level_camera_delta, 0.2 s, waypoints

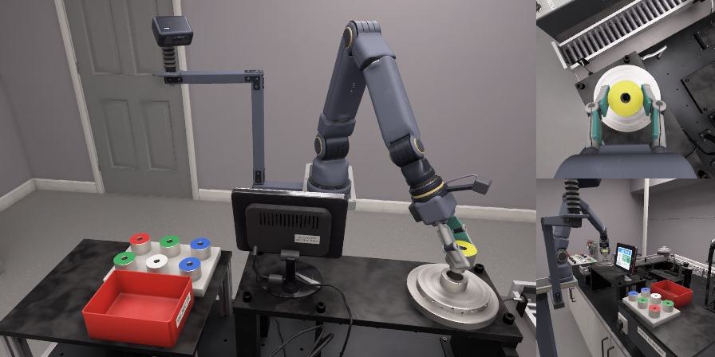R 376 452 599, 49 80 -35, -58 0 -81, 49. Camera 565, 0 43 90, 100 1 0

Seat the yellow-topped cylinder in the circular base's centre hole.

R499511501500500500487
